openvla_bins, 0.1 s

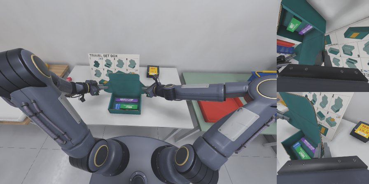R 42 -28 689, -56 -13 82, 73 -56 41, 7. L -236 -37 695, 61 -9 78, -66 -60 45, 7. Base. Camera 710, 0 -59 -80

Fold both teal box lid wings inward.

127 129 127 127 134 135 19 129 128 127 128 122 119 19 128 128 128
